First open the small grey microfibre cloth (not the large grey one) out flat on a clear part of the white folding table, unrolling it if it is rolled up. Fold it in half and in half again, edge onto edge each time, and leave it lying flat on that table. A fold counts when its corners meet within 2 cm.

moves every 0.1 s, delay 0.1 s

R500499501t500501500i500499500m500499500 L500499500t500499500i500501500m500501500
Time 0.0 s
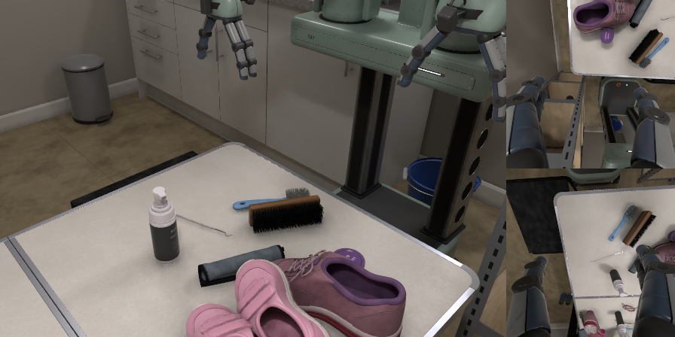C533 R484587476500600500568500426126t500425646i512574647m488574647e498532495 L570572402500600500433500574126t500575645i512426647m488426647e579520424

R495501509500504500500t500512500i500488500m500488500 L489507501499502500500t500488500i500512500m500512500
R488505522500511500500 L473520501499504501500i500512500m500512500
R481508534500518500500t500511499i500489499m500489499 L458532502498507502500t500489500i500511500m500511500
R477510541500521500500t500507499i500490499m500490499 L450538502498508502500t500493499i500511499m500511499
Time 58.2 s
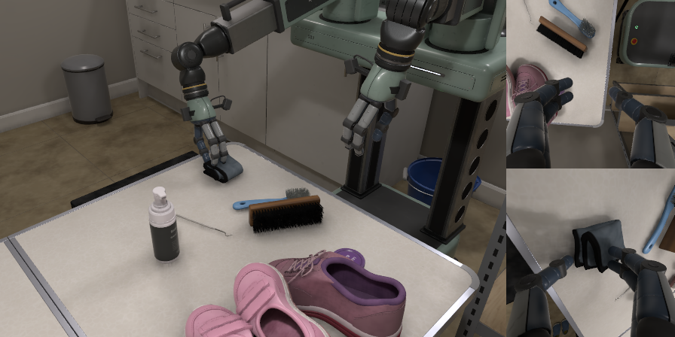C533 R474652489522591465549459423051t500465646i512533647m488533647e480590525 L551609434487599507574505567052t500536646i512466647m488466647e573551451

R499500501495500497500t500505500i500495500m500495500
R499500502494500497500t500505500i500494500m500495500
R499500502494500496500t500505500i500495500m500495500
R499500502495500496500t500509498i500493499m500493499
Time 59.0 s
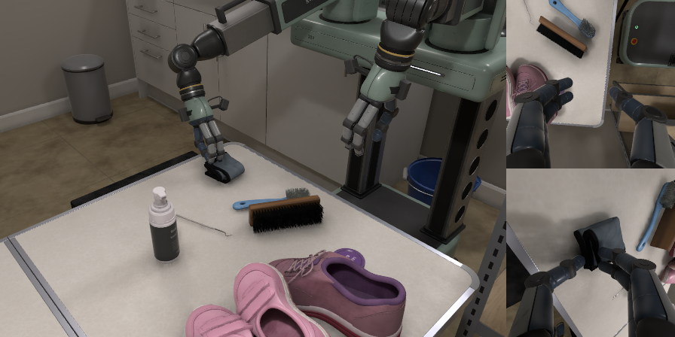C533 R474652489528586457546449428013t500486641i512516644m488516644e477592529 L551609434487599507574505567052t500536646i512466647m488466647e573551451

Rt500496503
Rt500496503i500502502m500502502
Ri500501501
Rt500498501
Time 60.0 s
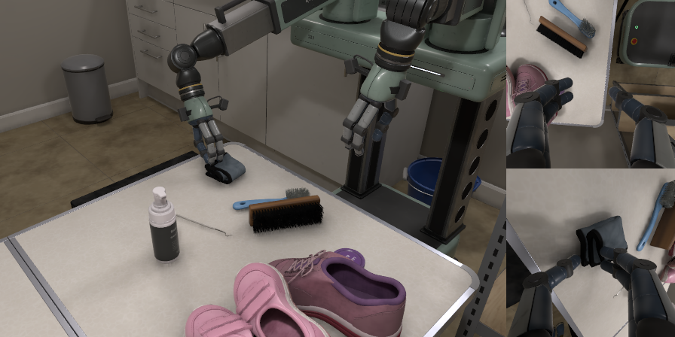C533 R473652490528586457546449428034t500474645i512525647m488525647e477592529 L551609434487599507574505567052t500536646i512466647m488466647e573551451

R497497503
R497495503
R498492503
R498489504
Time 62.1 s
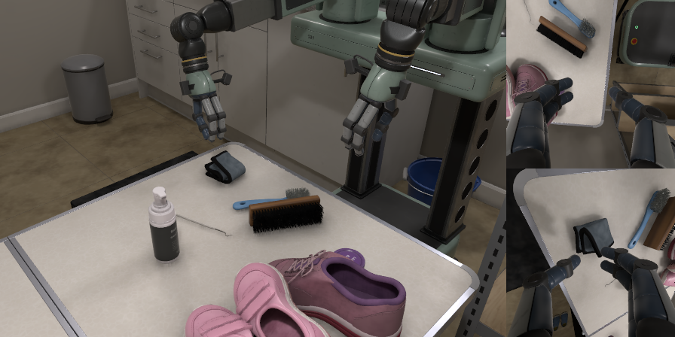C533 R474636490518594471554466423027t500478645i512521647m488521647e483575523 L551609434487599507574505567052t500536646i512466647m488466647e573551451

R510500490519495516500t500503500i500496500m500496500
R511500490519495517500t500505499i500496499m500495499
R511500490519496517500t500512496i500490497m500490497
R511500490519496517500t500502500i500499500m500498500
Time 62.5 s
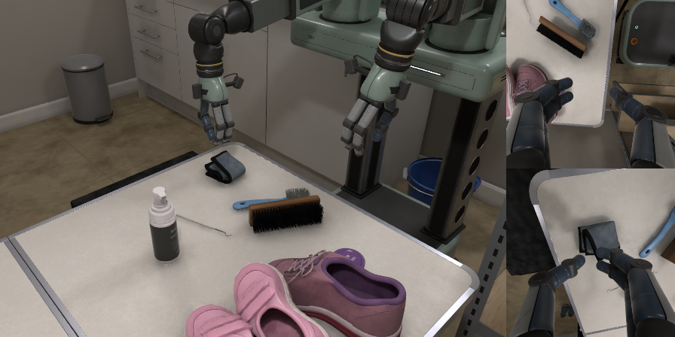C533 R477637488502600492562493422015t500484645i512516646m488515646e493573511 L551609434487599507574505567052t500536646i512466647m488466647e573551451

R510500490519496516500t500506497i500494498m500494498
R511501490519495516500t500498501i500502501m500501501
R511501490519495516500t500496502i500502501m500503501
R511501490519495516500i500503502m500504502
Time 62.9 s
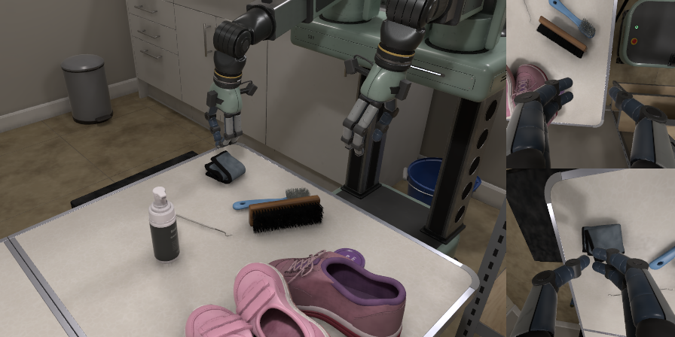C533 R480637485484598513564520426002t500491643i512510645m488509645e504574498 L551609434487599507574505567052t500536646i512466647m488466647e573551451

R511501490519496516500
R511502490519496516500
R510503491518496516500
R509506492516496514500
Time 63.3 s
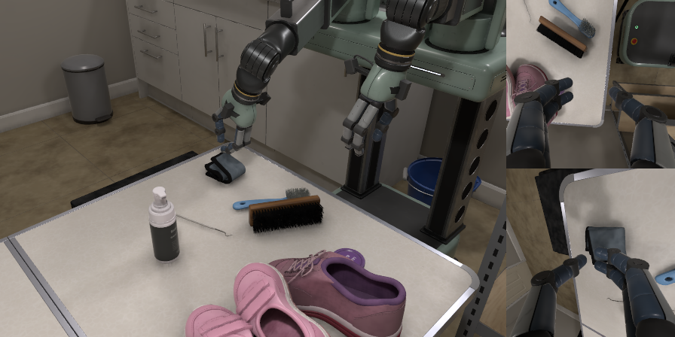C533 R483637482466589531562546436011t500486645i512513647m488513647e515579486 L551609434487599507574505567052t500536646i512466647m488466647e573551451

R507511494512497510500
R504517497508498507500
R502520499
R499519501
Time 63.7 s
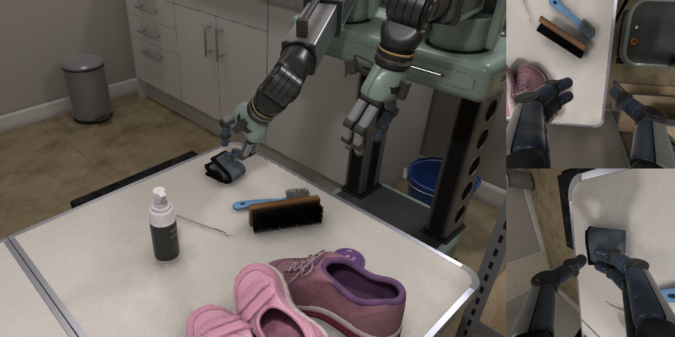C533 R485640480454578542557563447011t500486645i512513647m488513647e522587477 L551609434487599507574505567052t500536646i512466647m488466647e573551451

R498516503
R496511505
R494507507
R492503507
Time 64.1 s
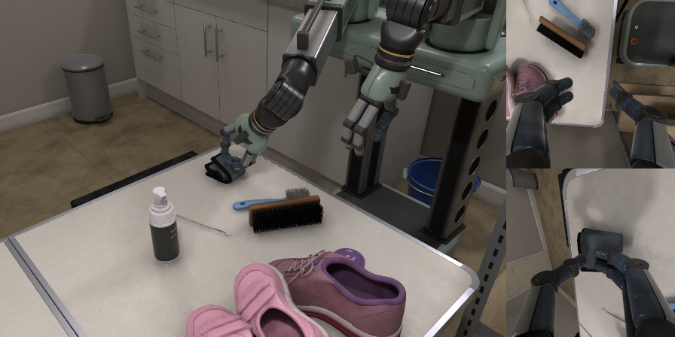C533 R485646481453576544556564448011t500486645i512513647m488513647e522593477 L551609434487599507574505567052t500536646i512466647m488466647e573551451

R491501508
R491500509
R491500509
R492500509
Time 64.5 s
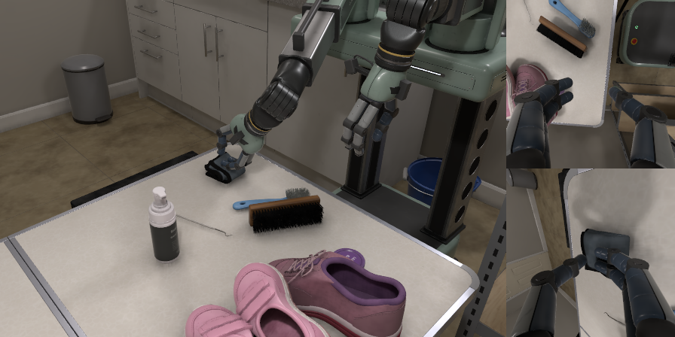C533 R482647483453577543556564448011t500486645i512513647m488513647e520593479 L551609434487599507574505567052t500536646i512466647m488466647e573551451

hold
hold
hold
hold
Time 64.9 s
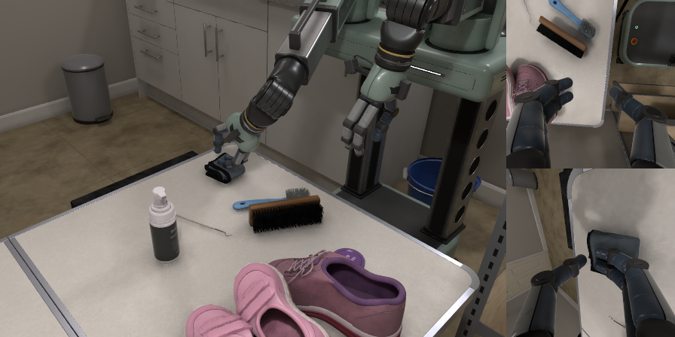C533 R481647486453577543556564448011t500486645i512513647m488513647e519593481 L551609434487599507574505567052t500536646i512466647m488466647e573551451

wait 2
R501492499500500499500t500488500i500512500m500512500
R503485496499500498500t500487500i500513500m500514500
R509483491496500495500m500512500
R514486487493500492500
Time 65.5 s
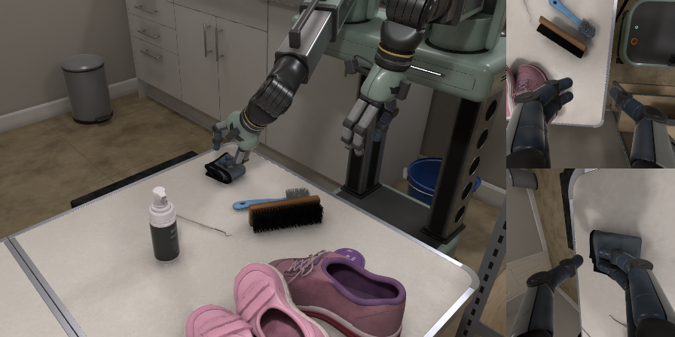C533 R481645485453577543557564448026t500478645i512521647m488521647e519592481 L551609434487599507574505567052t500536646i512466647m488466647e573551451

R519492483490500489500
R522497480488500487500
R523502479488500487500
R521504480488500488500
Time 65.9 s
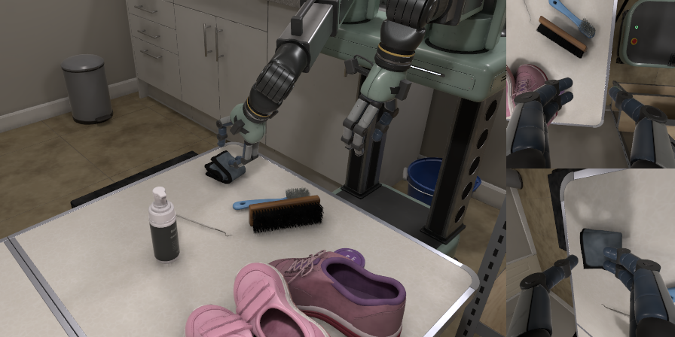C533 R486642480461585536563553443037t500473645i512526647m488526647e519585481 L551609434487599507574505567052t500536646i512466647m488466647e573551451

R517509484491500491500
R513514488494500494500
R508517493
R504517497499500498500
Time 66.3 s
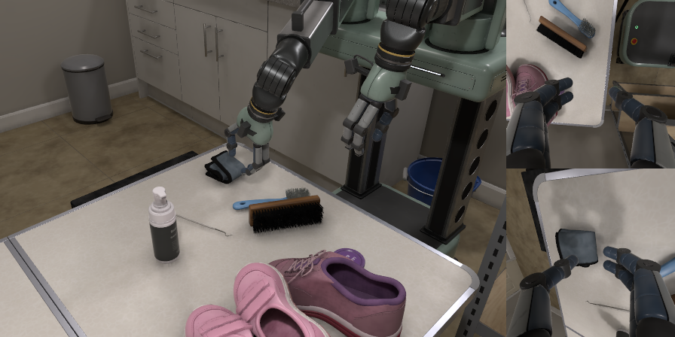C533 R492645474471592526568539438037t500473645i512526647m488527647e520584481 L551609434487599507574505567052t500536646i512466647m488466647e573551451

R500515499
R498513502
R496510504
R495507506
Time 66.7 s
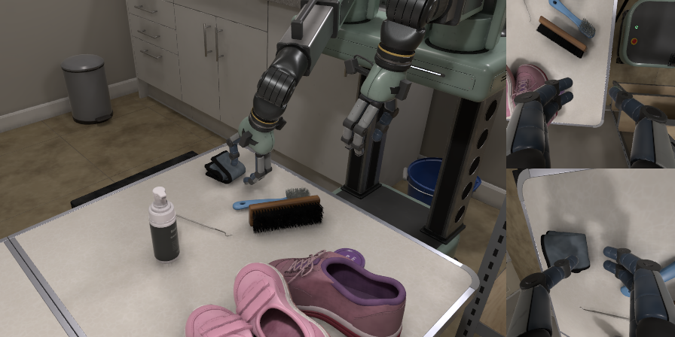C533 R493650473472593526568538437037t500473645i512526647m488527647e519588480 L551609434487599507574505567052t500536646i512466647m488466647e573551451

R494503506
R493501507
R493500508
R493500508
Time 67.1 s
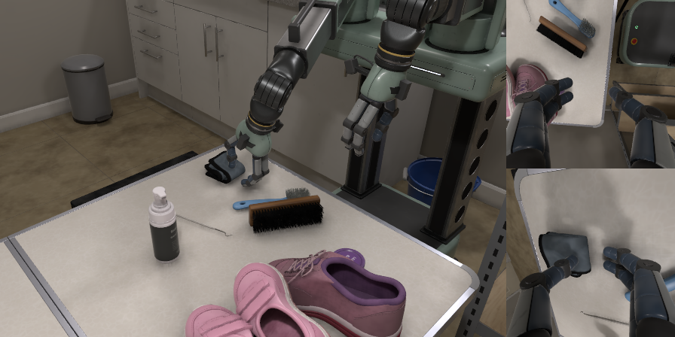C533 R492652475472593525568537437037t500473645i512526647m488527647e518590482 L551609434487599507574505567052t500536646i512466647m488466647e573551451

R493500508
R494499507
R495499505
R497499503
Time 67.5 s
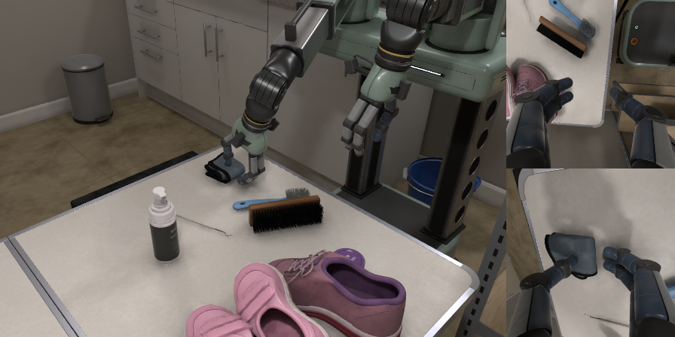C533 R489653478473593525568537437037t500473645i512526647m488527647e516590484 L551609434487599507574505567052t500536646i512466647m488466647e573551451

hold
hold
hold
R500501500497500497500
R500502500494500493500
